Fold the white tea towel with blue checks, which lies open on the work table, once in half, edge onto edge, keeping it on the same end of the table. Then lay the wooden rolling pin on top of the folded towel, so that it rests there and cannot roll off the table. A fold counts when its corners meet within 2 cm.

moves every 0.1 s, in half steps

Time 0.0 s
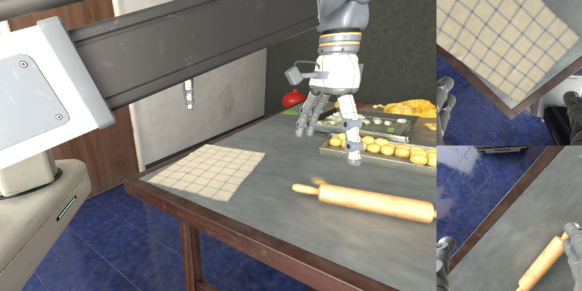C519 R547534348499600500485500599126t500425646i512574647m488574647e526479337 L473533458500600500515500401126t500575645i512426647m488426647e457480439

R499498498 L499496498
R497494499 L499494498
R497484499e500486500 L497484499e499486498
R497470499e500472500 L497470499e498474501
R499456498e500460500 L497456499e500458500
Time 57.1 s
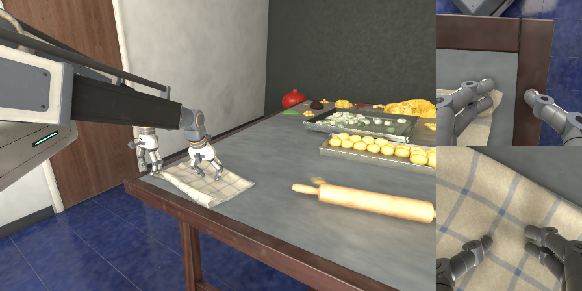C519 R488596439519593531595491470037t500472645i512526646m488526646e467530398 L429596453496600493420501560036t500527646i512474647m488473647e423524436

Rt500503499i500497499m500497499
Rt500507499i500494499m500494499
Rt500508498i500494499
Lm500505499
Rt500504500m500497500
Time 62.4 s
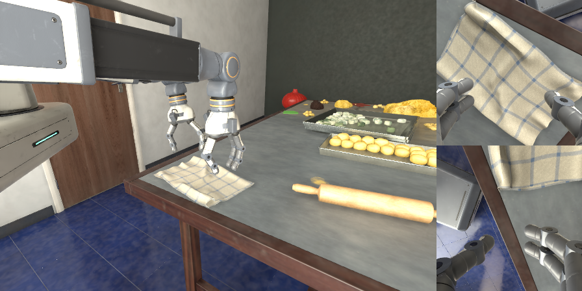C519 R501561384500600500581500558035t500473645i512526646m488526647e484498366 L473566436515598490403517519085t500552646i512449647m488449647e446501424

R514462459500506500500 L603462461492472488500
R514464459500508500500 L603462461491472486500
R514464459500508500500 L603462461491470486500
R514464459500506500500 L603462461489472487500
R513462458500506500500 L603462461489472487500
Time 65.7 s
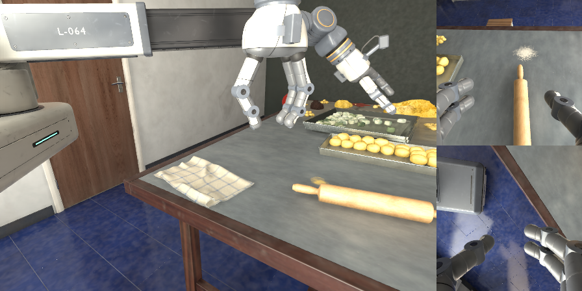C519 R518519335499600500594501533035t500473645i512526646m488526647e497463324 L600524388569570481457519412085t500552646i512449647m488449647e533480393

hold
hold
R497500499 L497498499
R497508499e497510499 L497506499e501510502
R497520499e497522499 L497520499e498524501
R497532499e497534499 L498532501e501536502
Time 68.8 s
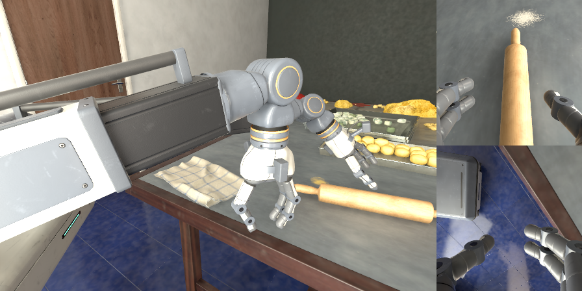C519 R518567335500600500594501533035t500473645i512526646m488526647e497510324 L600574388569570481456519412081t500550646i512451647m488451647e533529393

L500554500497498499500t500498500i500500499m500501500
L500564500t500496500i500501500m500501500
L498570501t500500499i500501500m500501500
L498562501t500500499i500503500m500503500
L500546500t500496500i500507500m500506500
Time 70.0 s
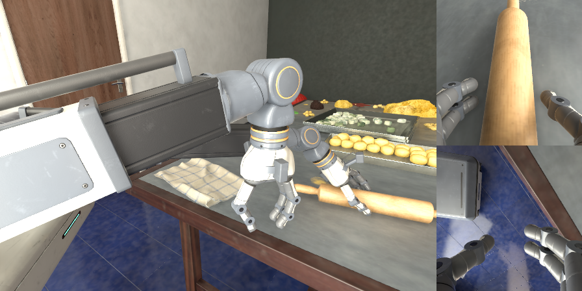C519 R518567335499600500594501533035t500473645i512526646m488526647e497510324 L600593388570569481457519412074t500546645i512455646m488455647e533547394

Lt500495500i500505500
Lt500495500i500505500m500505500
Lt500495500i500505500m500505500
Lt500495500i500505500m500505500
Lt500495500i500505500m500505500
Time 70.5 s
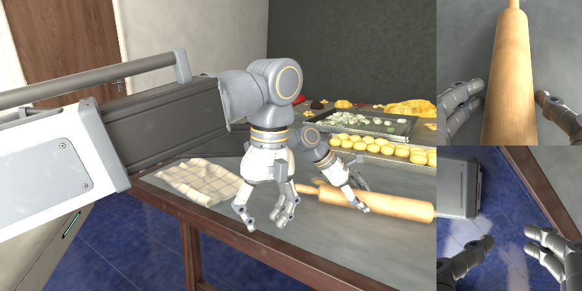C519 R518567335499600500594501533035t500473645i512526646m488526647e497510324 L600593388570569481457519412058t500538646i512463646m488463647e533547394

Lt500495500i500505500m500505500
Lt500501500i500505500m500505500
Lt500501500i500505500m500505500
Lt500499500i500501500m500501500
Lt500485497i500507498m500507498
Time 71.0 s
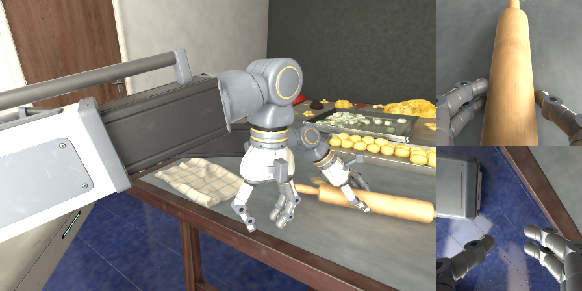C519 R518567335499600500594501533035t500473645i512526646m488526647e497510324 L600593388570569481457519412052t500537646i512468647m488468647e533547394

Lt500474493i500515496m500516496
Lt500467489i500522494m500523494
Li500523494
Lt500469489i500524493m500524493
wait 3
L498476501
L496456501
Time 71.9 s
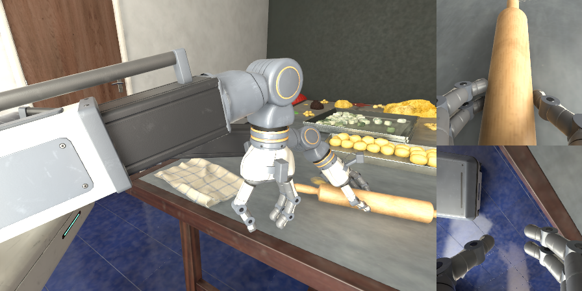C519 R518567335499600500594501533035t500473645i512526646m488526647e497510324 L600593388570569481457519412048t500534645i512468646m488468646e533546394

L485438505500502500500
L468436511
L445448523498506501500
L426462532498508501500
L414472538496508501500
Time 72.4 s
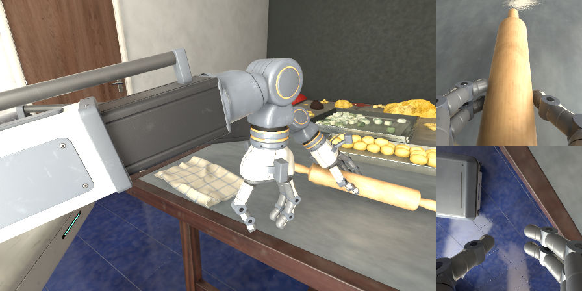C519 R518567335499600500594501533035t500473645i512526646m488526647e497510324 L591581393568570478454518413048t500533645i512469646m488468646e525536399

L407476538496508501500
L402478542496508501500
L399482545496510501500
L397484546496510501500
L395488546494510502500
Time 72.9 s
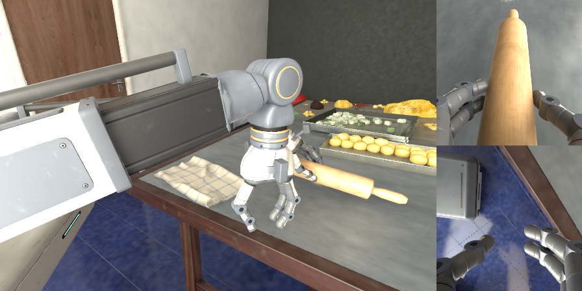C519 R518567335499600500594501533035t500473645i512526646m488526647e497510324 L567577403565570471447514416048t500533645i512469646m488468646e504533410

L393490545494510502500
L393492547497510503500
L395494546497510503500
L395494546497510503500
L393496545495510504500
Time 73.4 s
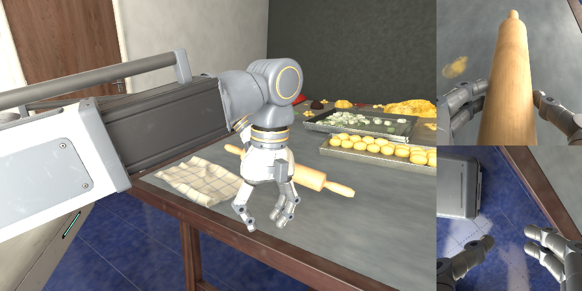C519 R518567336499600500594501533035t500473645i512526646m488526647e497510324 L540576415561570463440510420048t500533645i512469646m488468646e482532423

L393496545495510504500
L393500547497510503500
L393502547497512503500
L393502547497512503500
L395504546495510504500
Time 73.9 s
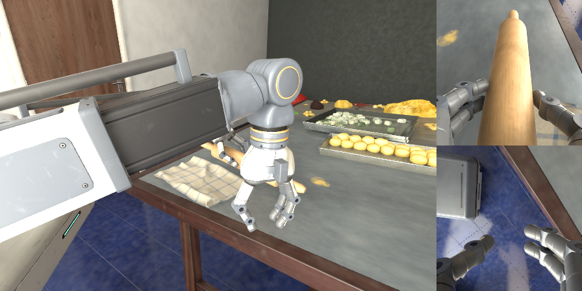C519 R518567336499600500594501533035t500473645i512526646m488526647e497510324 L514577427556570456433506426048t500533645i512469646m488468646e463532436

L398508543495510504500
L400512542497510503500
L404516541497510503500
L410522539498508505500
L423526535498508505500
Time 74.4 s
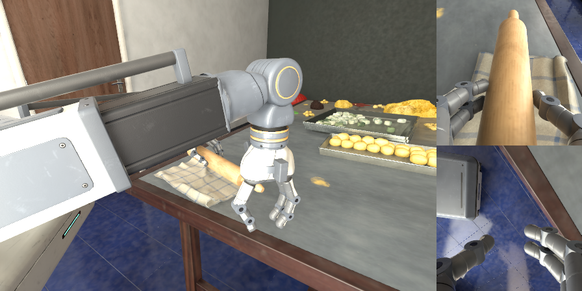C519 R518567336499600500594501533035t500473645i512526646m488526647e497510324 L490581438550570449428502431048t500533645i512469646m488468646e446536447

L436530528
L452526521498504501500
L465518514498504501500
L481508506
hold
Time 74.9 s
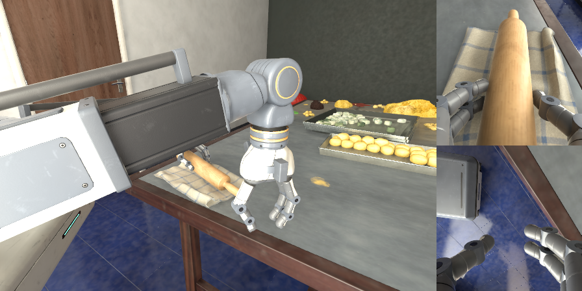C519 R518567336500600500594501533035t500473645i512526646m488526647e497510324 L479587443547570446425500434048t500533645i512469646m488468646e439541453

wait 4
L499494498
hold
hold
hold
L498502501
L496510501
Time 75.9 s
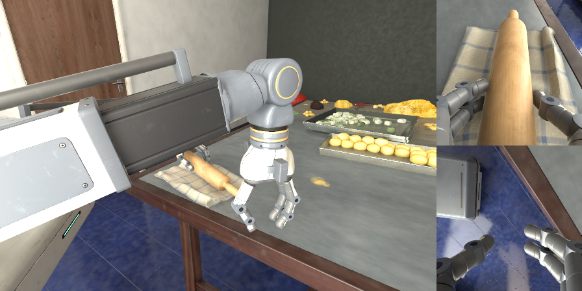C519 R518567336500600500594501533035t500473645i512526646m488526647e497510324 L479588443547570447425500434048t500533645i512469646m488468646e439541453

L496514501
L494514502
L494516502
L496514501
L498506501
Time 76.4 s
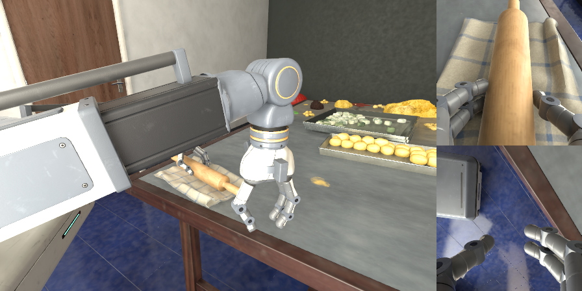C519 R518567336500600500594501533035t500473645i512526646m488526647e497510324 L478592444547570446425500434048t500533645i512469646m488468647e438545454

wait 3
L499502498
hold
L499504498t500477494i500517497m500519495
Lt500492499i500506500m500507499
L499504496t500501500i500499500m500499500
Lt500502500i500498500m500498500
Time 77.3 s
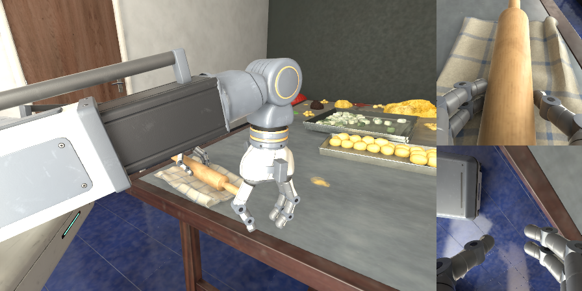C519 R518567336500600500594501533035t500473645i512526646m488526647e497511324 L478593444547570446425500434051t500535645i512467646m488467647e438546454

Lt500503500i500497500m500497500
Lt500503500i500497500m500495500
Lt500512500i500488500m500488500
Lt500515501i500484501m500484500
Lt500512500
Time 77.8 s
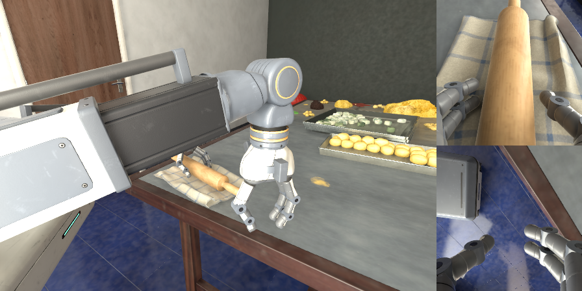C519 R518567336500600500594501533035t500473645i512526646m488526647e497510324 L478593443547570447425500434077t500548646i512453647m488454647e438546454

Li500493500
hold
Lt500501500
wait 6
L499494498
L499480498
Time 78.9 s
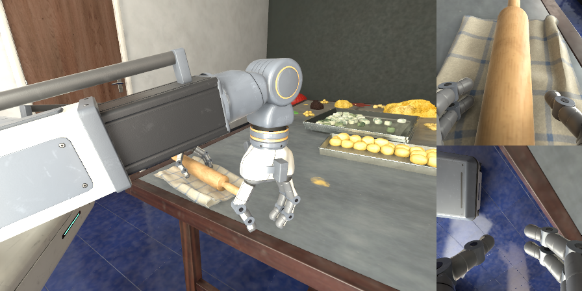C519 R518567336500600500594501533035t500473645i512526646m488526647e497510324 L478593443547570447425500434086t500552645i512449646m488449647e438546454

L497464499
L497448499
L497440499
L498434501
L496432501
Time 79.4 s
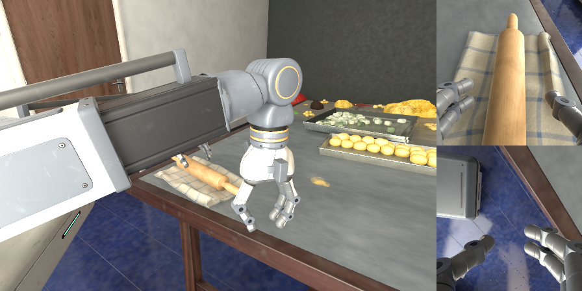C519 R518567336500600500594501533035t500473645i512526646m488526647e497510324 L478581444547570447425500434086t500552645i512449646m488449647e438536454

L492430507
L486428513500500500500
L482432517
L482442517
L484456514
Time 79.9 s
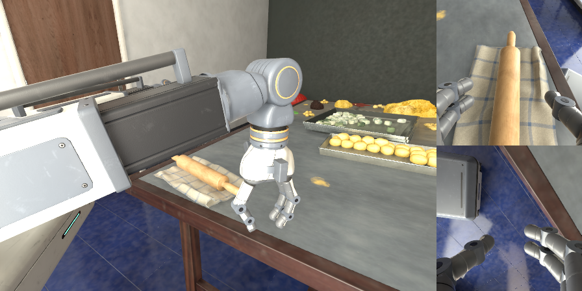C519 R518567336500600500594501533035t500473645i512526646m488526647e497510324 L475565447547571447425500434086t500552645i512449646m488449647e435523457

L487468511
L493482504
hold
hold
hold
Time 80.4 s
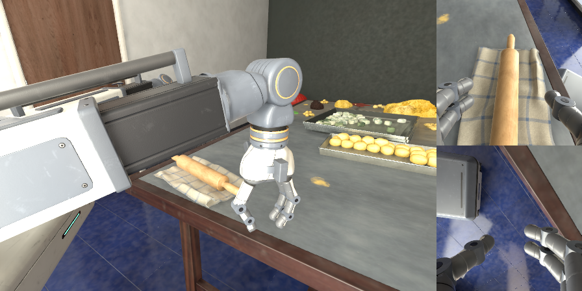C519 R518567336500600500594501533035t500473645i512526646m488526647e497510324 L473561449547570447425500434086t500552645i512449646m488449647e434520458

hold
hold
hold
hold
hold
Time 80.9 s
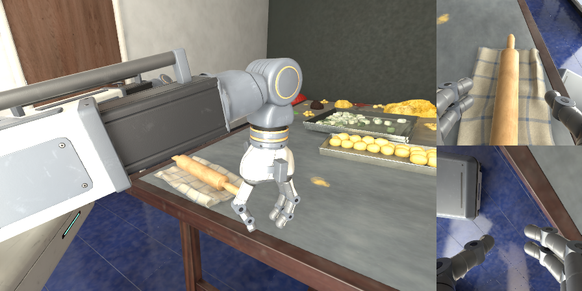C519 R518567336500600500594501533035t500473645i512526646m488526647e497510324 L473561449547570447425500434086t500552645i512449646m488449647e434520458

done
